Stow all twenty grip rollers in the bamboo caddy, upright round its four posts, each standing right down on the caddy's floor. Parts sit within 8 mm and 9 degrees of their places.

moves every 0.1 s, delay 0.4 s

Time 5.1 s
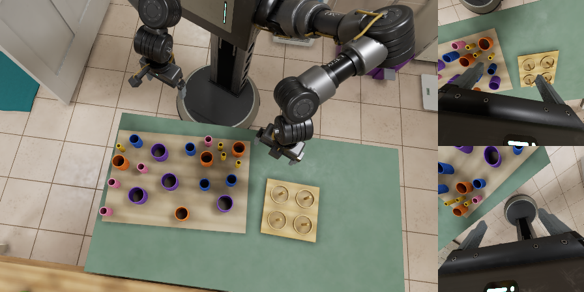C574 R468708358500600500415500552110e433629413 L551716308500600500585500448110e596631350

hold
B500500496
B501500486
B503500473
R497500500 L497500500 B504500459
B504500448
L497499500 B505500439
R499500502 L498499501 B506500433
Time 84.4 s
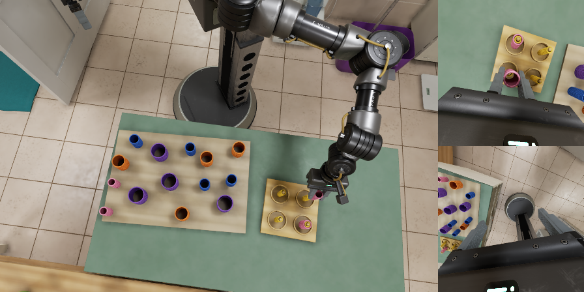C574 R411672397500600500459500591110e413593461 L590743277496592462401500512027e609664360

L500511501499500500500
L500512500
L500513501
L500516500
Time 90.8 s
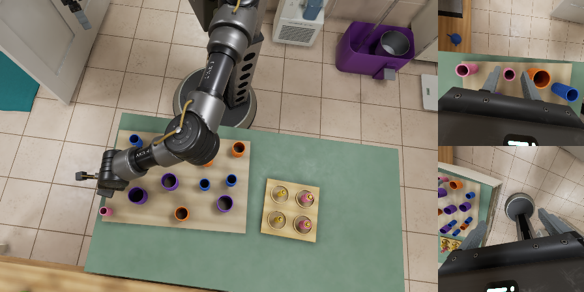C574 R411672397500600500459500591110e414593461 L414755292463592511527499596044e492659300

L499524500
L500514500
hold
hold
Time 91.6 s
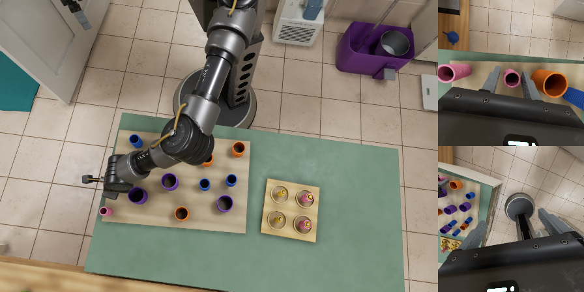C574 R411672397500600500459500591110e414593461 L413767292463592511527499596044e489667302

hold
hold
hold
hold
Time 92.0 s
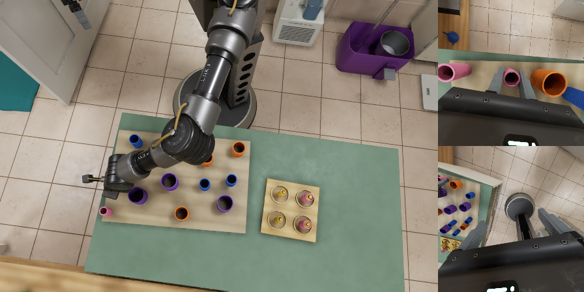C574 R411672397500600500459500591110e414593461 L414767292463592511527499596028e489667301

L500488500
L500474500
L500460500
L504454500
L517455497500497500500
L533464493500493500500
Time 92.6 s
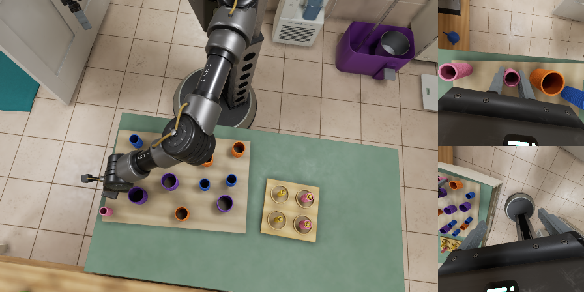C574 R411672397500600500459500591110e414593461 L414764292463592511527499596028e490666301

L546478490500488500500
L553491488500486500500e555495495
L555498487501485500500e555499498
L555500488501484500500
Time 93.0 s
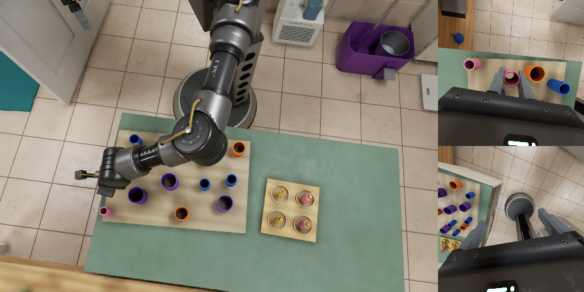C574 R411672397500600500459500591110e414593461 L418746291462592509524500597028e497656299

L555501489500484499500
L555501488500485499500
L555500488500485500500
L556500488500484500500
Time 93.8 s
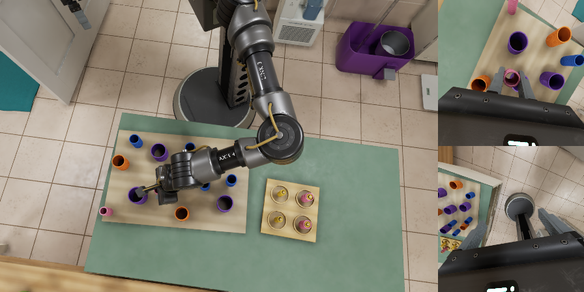C574 R411672397500600500459500591110e413593461 L462743281461592493482500598028e542656299

L555500489500484500500
L556501488500484500500
L557501488500484499500
L555500488500485499500e529507525
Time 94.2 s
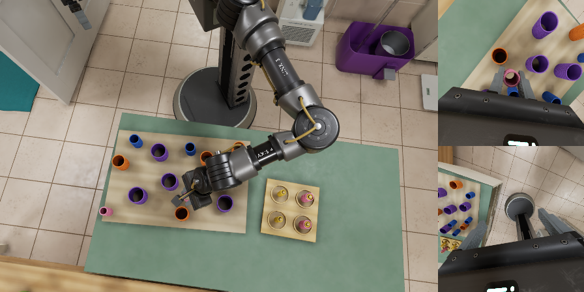C574 R411672397500600500459500591110e413593461 L485743275464592485460500592028e563660306

L556500488500484500500e528506526
L555500488500484500500e526505526
L556501488500484499500e522504524
L557501489500485499500e519502522
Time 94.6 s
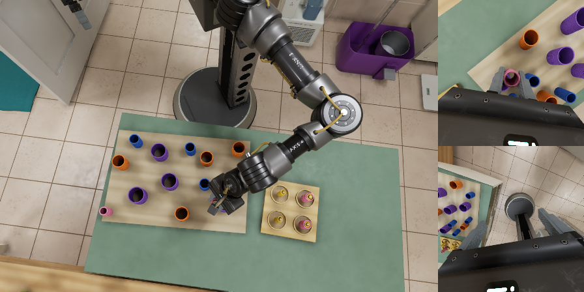C574 R412672397500600500459500591110e413593461 L508743270469592477440500580028e578665317

L557501489500485500500e518501522
L556500489500484500500e515501519
L551500490499484499500e511502515
L545500491499485499500
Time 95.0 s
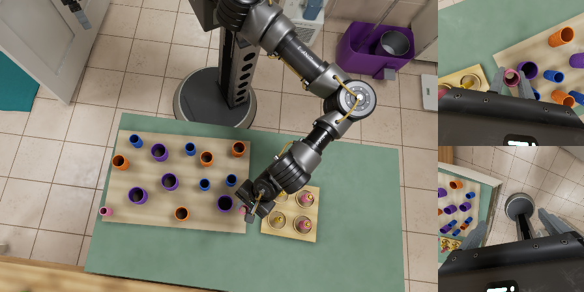C574 R411672397500600500459500591110e414593461 L531743265475592471424499565028e589667327

L534500493500487500500
L523500495500489500500
L512499497
hold
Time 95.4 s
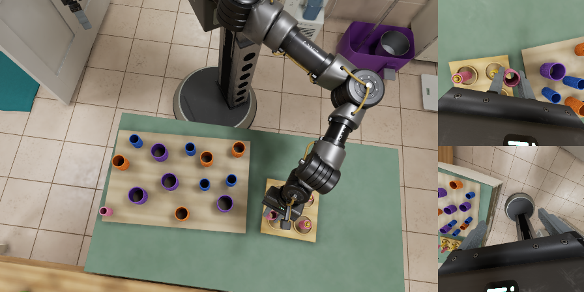C574 R412672397500600500459500591110e414593461 L554744260482592466412500547028e595668335

hold
L500500501
hold
hold
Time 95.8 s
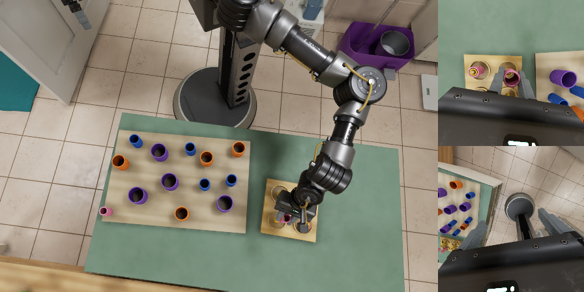C574 R411672397500600500459500591110e413593461 L562744258486592464407500535028e597667338

L499508500
L499516499
L500518499
L500516500
L500517500e498511500
L500520501e497513499
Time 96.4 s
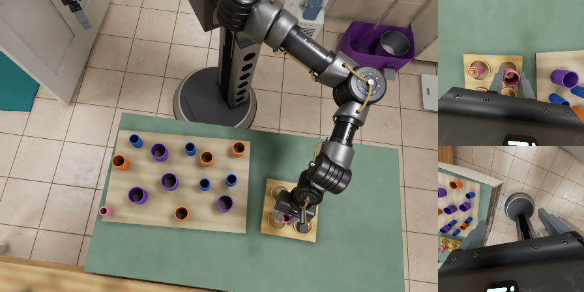C574 R411672397500600500459500591110e413593461 L562746258486592464407500536028e597668338

L500525501e496515499
L500528500
L500524500
L500516500
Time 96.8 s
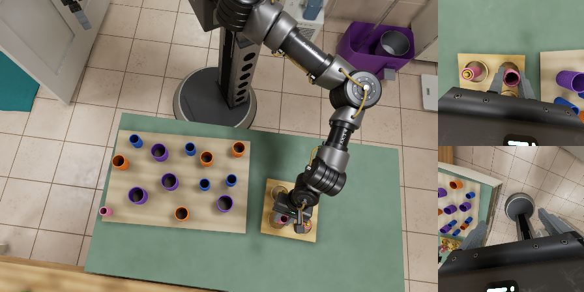C574 R411672397500600500459500591110e414593461 L562753258486592464407500536028e596671337

L500507501
L500502501
hold
hold
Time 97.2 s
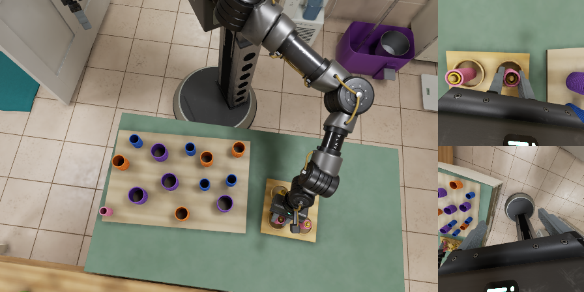C574 R411672397500600500459500591110e413593461 L562764258486592464407500536028e594677336

hold
L500500500500500500515
L500500500500500500512
hold
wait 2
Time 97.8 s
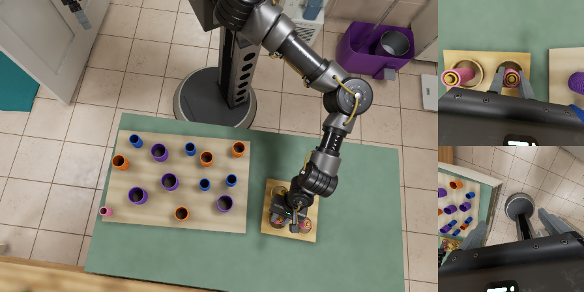C574 R411672397500600500459500591110e413593461 L562765258486592464407500536028e594678336

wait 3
L500486500
L499472500
L493461501e505483501
L484458502500500500505e502485498
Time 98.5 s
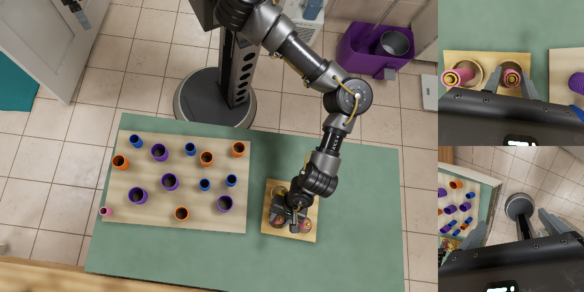C574 R411672397500600500459500591110e413593461 L562765258486592464407500536040e594678336

L467470502500502500500e495489490
L450485501500504500500e487495481
L440496501500507500500e481498475
L438499501500509500500e477500473
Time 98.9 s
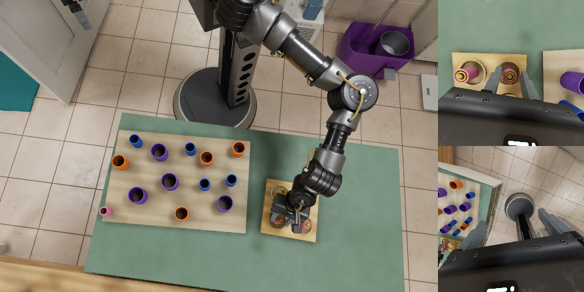C574 R412672397500600500459500591110e413593461 L561755258486592464407500536040e595673337

L439500502501509500500e475497472
L440500503500509500500e472495471
L439500504500510500500e470494471
L439500504500510500500e465493470
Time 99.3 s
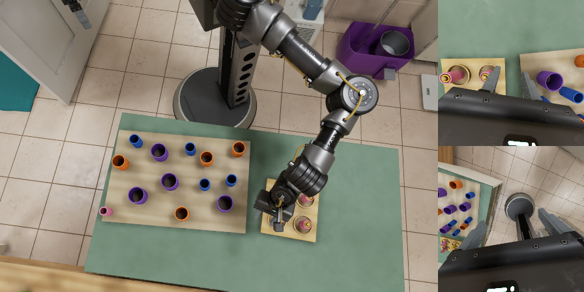C574 R411672397500600500459500591110e414593461 L543747259484592464409500540045e591670330

L440500503500509500500
L440500502500509501500
L440500502500509501500
L440500503500510500500
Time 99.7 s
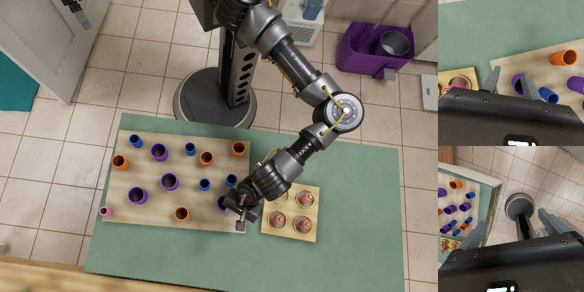C574 R412672397500600500459500591110e414593461 L518747260480592467415500552045e580668319

L440500504500510500500
L440500504500509500500
L439500503500509500500
Re500500499 L440500503500510501500e447495488
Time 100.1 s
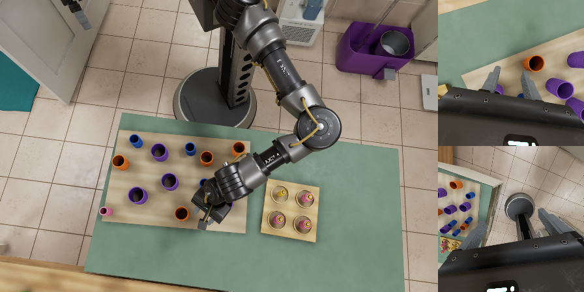C574 R411672397500600500459500591110e414593461 L493748261475592470422500563045e563662307

L440500503500510501500e448498490
L440501503500509500500
L439500503500509500500
L440501503500509500500
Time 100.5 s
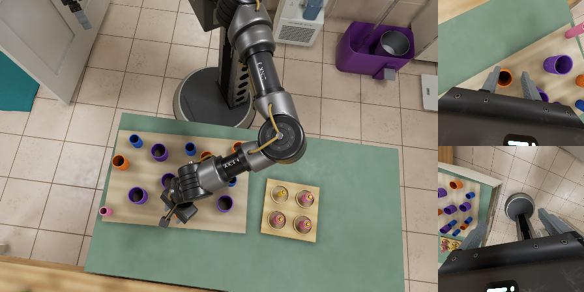C574 R411672397500600500459500591110e414593461 L468748263472592473431500573045e540656298

L441503503500509501500
L443507503500509501500
L448510503500509500500
L454512503499509500500
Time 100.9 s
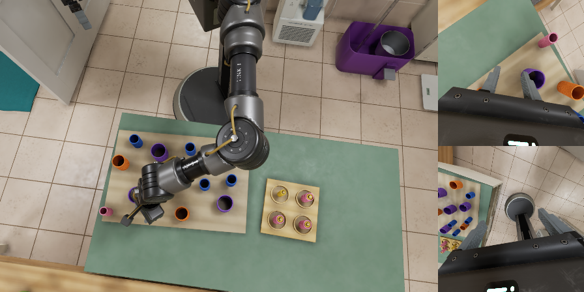C574 R412672397500600500459500591110e413593461 L444749264469592478442500581045e517655296

L466511502499508500500
L477508501499506501500
L489504501500503501500
hold
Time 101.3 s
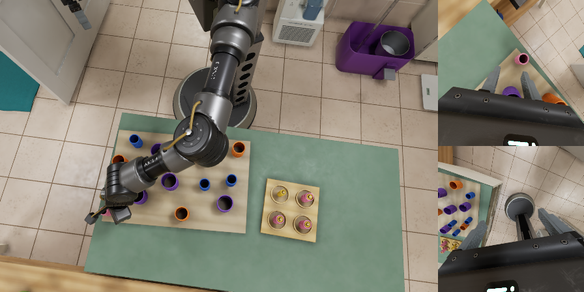C574 R411672397500600500459500591110e413593461 L420752265466592483453499588045e495659299

hold
hold
hold
L500513499
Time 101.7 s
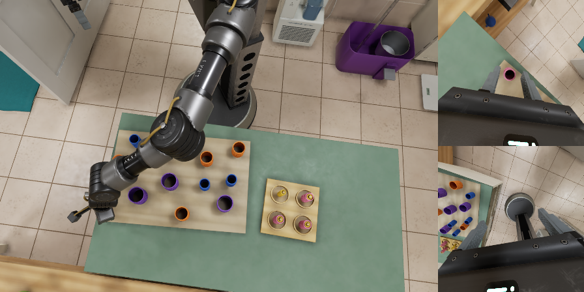C574 R411672397500600500459500591110e413593461 L409755266464592485461499592045e483663303

L500526499
L501530500
L500524500
L500514500
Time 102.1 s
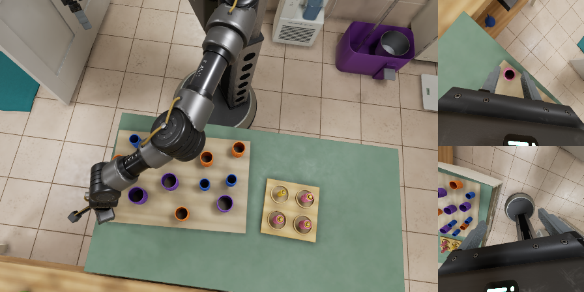C574 R411672397500600500459500591110e413593461 L409755266464592485461499592045e484663303

hold
hold
L500499501499501500474
hold
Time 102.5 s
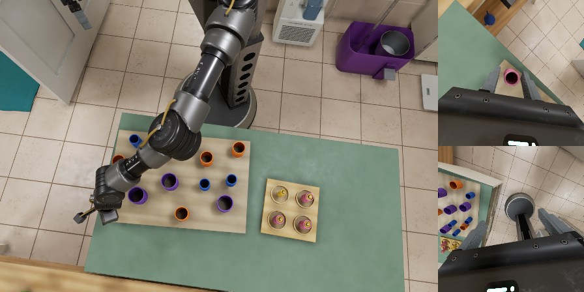C574 R411672397500600500459500591110e413593461 L409766266464592486461499592045e481670305

L500500500500500500500
hold
hold
hold
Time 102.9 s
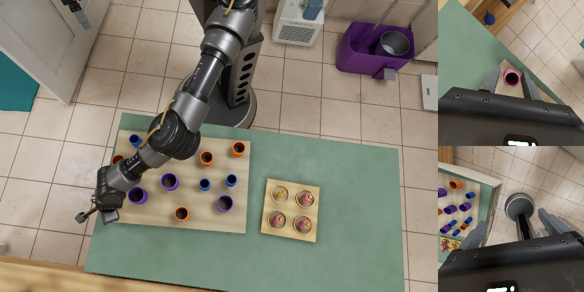C574 R411672397500600500459500591110e413593461 L409767266464592485461500592045e480671306

hold
hold
L500487500
L500472500
L502458500500498500500e510468491
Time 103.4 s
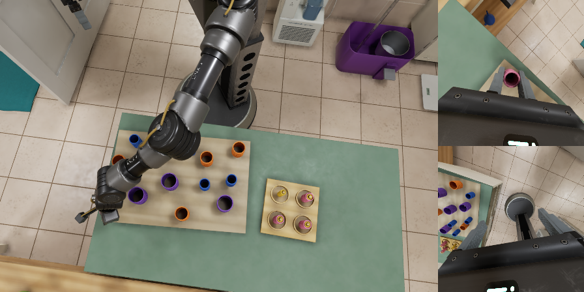C574 R411672397500600500459500591110e413593461 L409767266464592485461500592028e480671306

L506453501500497499500
L521457503500496499500
L537466504501495500500
L550481505501494500500
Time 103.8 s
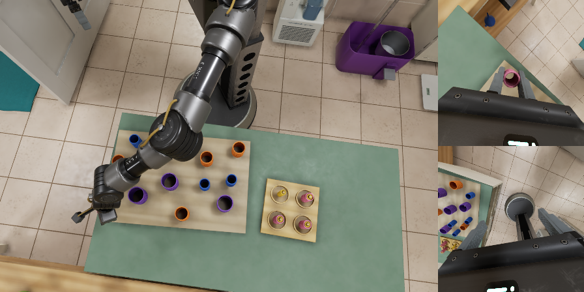C574 R411672397500600500459500591110e413593461 L409760266464592485461500592028e482667304

L556492505501494500500
L559499506500494500500
L559500507500494500500
L559500507500493500500
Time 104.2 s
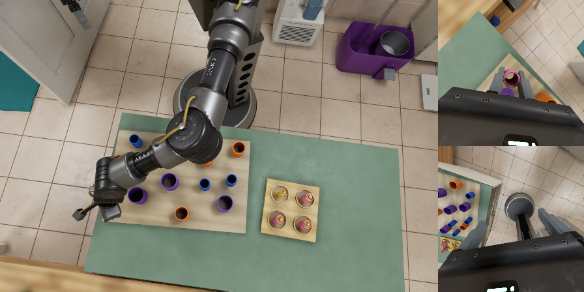C574 R411672397500600500459500591110e413593461 L419743267465592483455500589028e494654299

L559501507501493499500
L558501507501494499500
L558500506500494500500
L559501506500494500500
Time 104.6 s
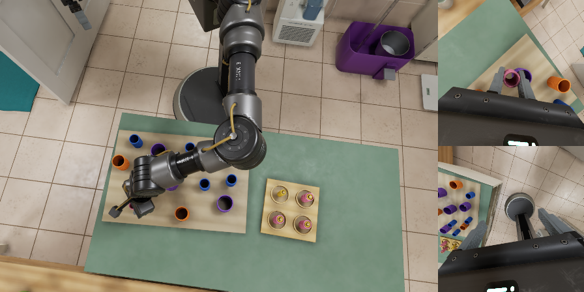C574 R411672397500600500459500591110e413593461 L444743269466592479447500585028e519653296

L558501507500494500500
L558500507500494500500e554516525
L558500507500494500500
L558501507501494500500
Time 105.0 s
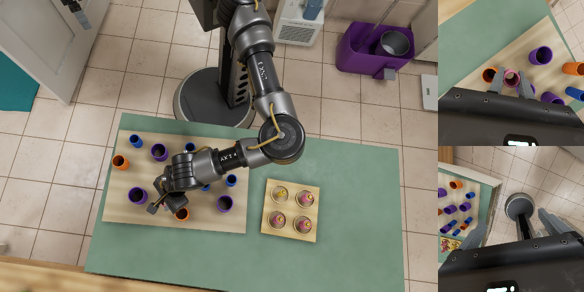C574 R411672397500600500459500591110e413593461 L468743271469592476440500580028e543656299

L559501507501494499500
L559501507500494499500e544512536
L558500506500494500500e542512539
L558500507500494500500e538509540
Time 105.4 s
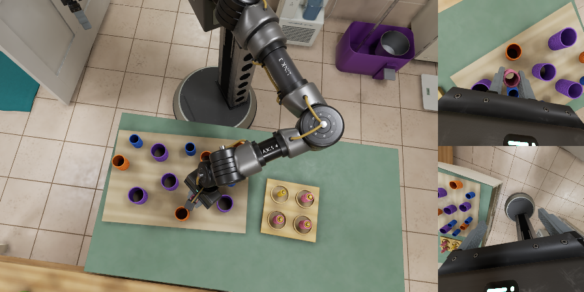C574 R411672397500600500459500591110e413593461 L492743274470592474433500574028e566663309

L558500507500493500500e534505540
L559501507500493499500e532503541
L558501506500494499500e527502539
L558500506500494500500e524500539
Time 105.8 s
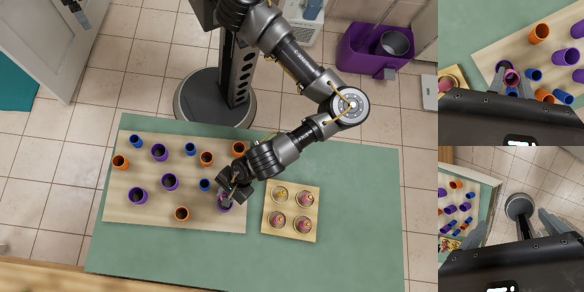C574 R411672397500600500459500591110e413593461 L516743276473592472427499568028e585668323

L557500506500494500500e521500538
L554500506500494500500e517499534
L546500506500494500500
L535500504500494500500
